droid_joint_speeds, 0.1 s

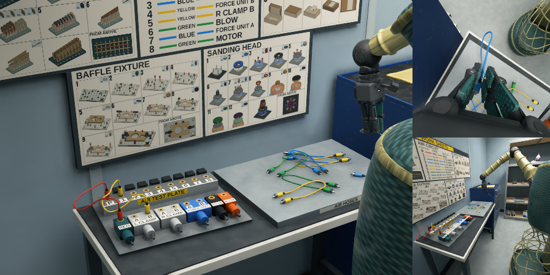R joints 158 42 -5 106 -45 -65 2, 599 -542 194, -21 -1 -98, -11 99 2, 13. Torso joints 535. Base. Camera -415 921 931, 72 -57 -41, -63 -78 -2

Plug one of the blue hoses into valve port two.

[-0.10, -0.14, 0.01, -0.45, 0.43, -0.58, 0.08, 1.00, 0.009, 0.000, 0.000, 0.00]
